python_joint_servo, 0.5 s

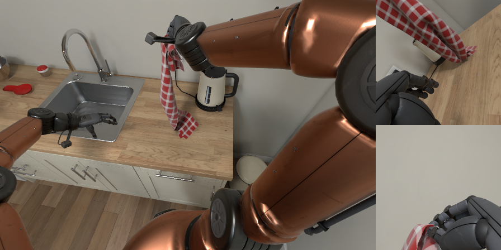R joints 36 -9 31 124 50 -24 -27, 502 -309 492, 70 6 -71, 56 -66 50, 0, tips 15 42 101, 17 52 105, 4 46 103, -11 45 102. L joints 6 72 20 53 16 56 -98, 602 -21 152, 0 -26 -97, -1 97 -26, 81, tips 13 10 103, 18 -89 104, 3 -89 105, -11 -90 102. Torso joints 278. Head -36 52. Camera 41 -44 750, 50 -36 -79, -59 -81 0
right.servo_j([0.629, -0.161, 0.535, 2.158, 0.867, -0.424, -0.476])
right.gripper.move(0.000)
right.move_thumb(0.015, 0.042, 0.101)
right.move_index(0.017, 0.052, 0.105)
right.move_middle(0.004, 0.046, 0.103)
right.move_ring(-0.011, 0.045, 0.102)
left.servo_j([0.110, 1.255, 0.351, 0.930, 0.273, 0.984, -1.718])
left.gripper.move(0.081)
left.move_thumb(0.013, 0.010, 0.103)
left.move_index(0.018, -0.089, 0.104)
left.move_middle(0.003, -0.089, 0.105)
left.move_ring(-0.011, -0.090, 0.102)
torso.move(0.278)
head.move(-0.626, 0.910)

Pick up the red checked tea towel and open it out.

right.servo_j([0.629, -0.162, 0.534, 2.158, 0.866, -0.424, -0.475])
right.move_thumb(0.018, 0.068, 0.082)
right.move_index(0.016, 0.029, 0.095)
right.move_middle(0.004, 0.038, 0.099)
